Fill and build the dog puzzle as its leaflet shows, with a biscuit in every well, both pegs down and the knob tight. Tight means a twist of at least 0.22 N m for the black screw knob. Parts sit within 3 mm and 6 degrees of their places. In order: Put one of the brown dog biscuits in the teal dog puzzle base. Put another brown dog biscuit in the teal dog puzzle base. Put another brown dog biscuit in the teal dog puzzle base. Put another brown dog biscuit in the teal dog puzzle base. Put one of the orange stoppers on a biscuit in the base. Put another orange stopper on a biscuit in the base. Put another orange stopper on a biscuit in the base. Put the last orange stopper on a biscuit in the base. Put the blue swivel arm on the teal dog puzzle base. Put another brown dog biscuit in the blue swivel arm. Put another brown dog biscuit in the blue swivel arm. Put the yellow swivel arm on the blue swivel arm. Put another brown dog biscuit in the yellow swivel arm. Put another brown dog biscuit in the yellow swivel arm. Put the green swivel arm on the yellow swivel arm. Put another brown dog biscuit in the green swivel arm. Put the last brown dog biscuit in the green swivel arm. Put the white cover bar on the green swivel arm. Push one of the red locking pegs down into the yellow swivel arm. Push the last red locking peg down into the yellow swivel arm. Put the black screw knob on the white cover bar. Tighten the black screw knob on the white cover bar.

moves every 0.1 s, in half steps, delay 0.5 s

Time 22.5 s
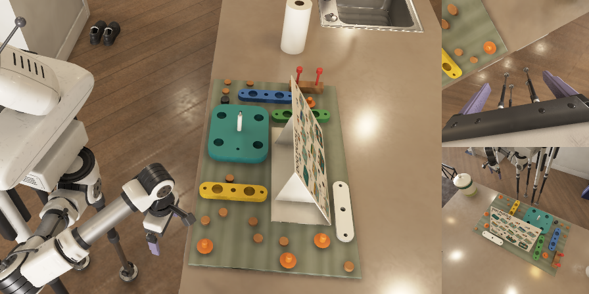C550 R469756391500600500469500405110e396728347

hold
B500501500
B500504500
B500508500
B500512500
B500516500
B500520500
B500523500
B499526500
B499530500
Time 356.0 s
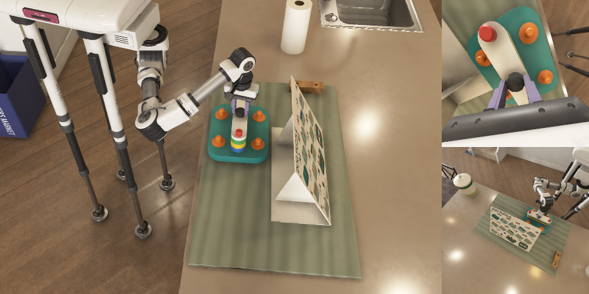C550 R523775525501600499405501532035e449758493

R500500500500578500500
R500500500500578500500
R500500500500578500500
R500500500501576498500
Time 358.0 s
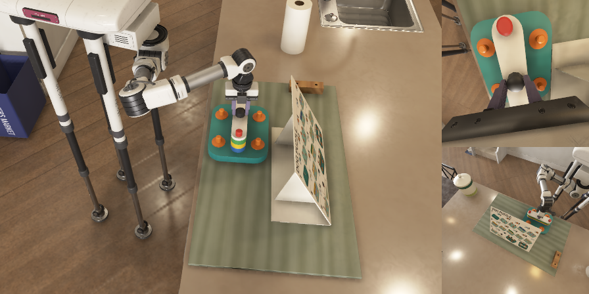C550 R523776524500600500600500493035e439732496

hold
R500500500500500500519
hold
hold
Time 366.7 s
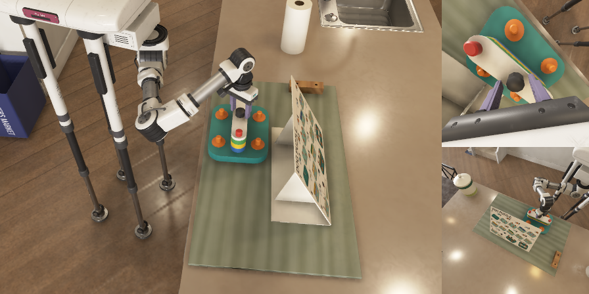C550 R523776525501600499423502563054e449759493

hold
hold
R500500500500500500496
hold
R500500500500500500496
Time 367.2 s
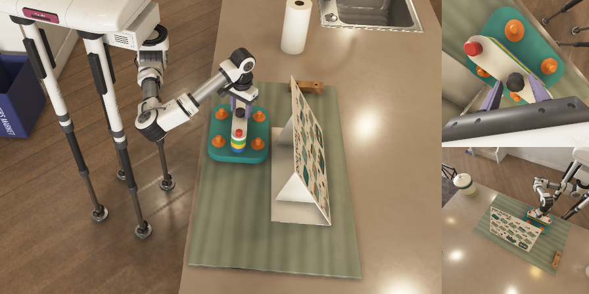C550 R523776525501600499422501563054e449758493

hold
R500500500500500500496
hold
R500500500500500500496
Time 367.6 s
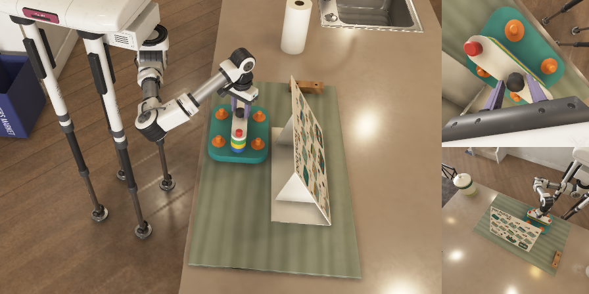C550 R523776525501600499422501563046e449758493

hold
R500500500500500500496
hold
hold
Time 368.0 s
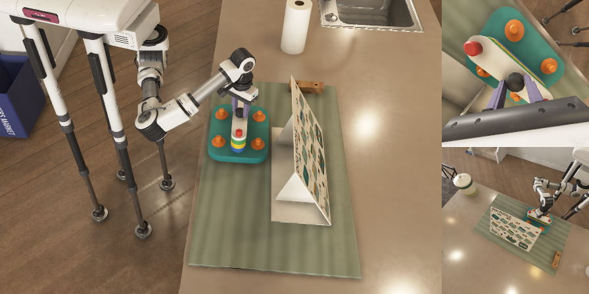C550 R523776525501600499422501563038e449758493

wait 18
R500500500500518500500
R500500500500550500500
R500500500500572500500
R500500500501578498500
R500500500501578498500
R500500500500578500500
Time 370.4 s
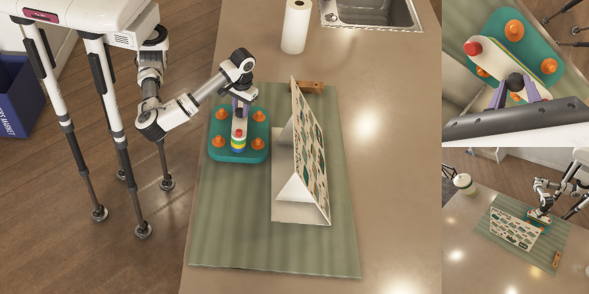C550 R523776525501600499423501564035e449758493

R500500500500578500500
R500500500500580500500
R500500500500580500500
R500500500501578498500
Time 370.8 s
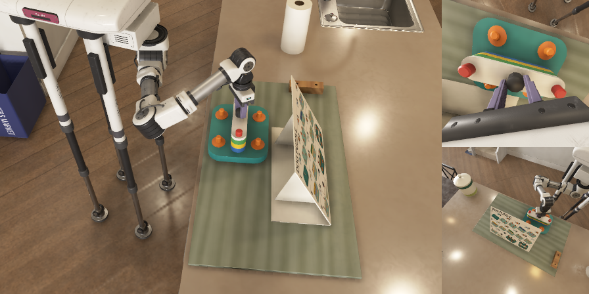C550 R523776524501600499466501594035e447755493

R500500500501578498500
R500500500501578498500
R500500500501578498500
R500500500501580498500
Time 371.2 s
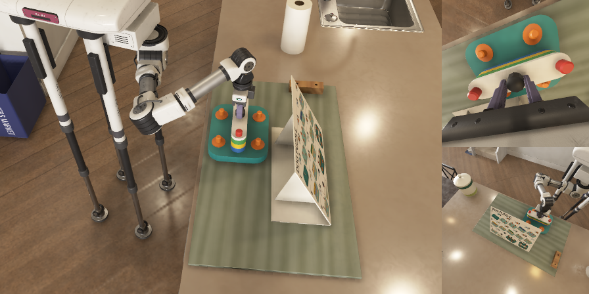C550 R523776524500600499518501598035e446750493

R500500500501580498500
R500500500501578498500
R500500500501578498500
R502500501501578498500
